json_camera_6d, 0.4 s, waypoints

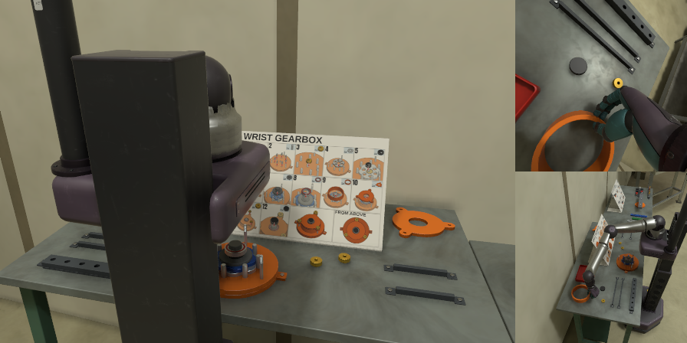R -411 79 1290, 13 65 75, -22 76 -62, 8, tips 15 33 124, 24 55 125, 7 57 125, -10 41 57, -22 41 52. Base. Camera 586, -1 -93 -36
{"arm": {"position": [-0.411, 0.079, 1.290], "rotation": [0.966, 0.083, -0.244, -0.221, 0.757, -0.615], "gripper": 0.008, "thumb": [0.015, 0.033, 0.124], "index": [0.024, 0.055, 0.125], "middle": [0.007, 0.057, 0.125], "ring": [-0.010, 0.041, 0.057], "little": [-0.022, 0.041, 0.052]}, "base": [0.000, 0.000, 0.000]}

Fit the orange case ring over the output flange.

{"arm": {"position": [-0.408, 0.015, 1.257], "rotation": [0.934, 0.118, -0.337, -0.305, 0.754, -0.582], "gripper": 0.000, "thumb": [0.017, 0.052, 0.117], "index": [0.022, 0.048, 0.122], "middle": [0.006, 0.047, 0.120], "ring": [-0.010, 0.043, 0.056], "little": [-0.021, 0.042, 0.051]}, "base": [0.000, -0.001, 0.000]}
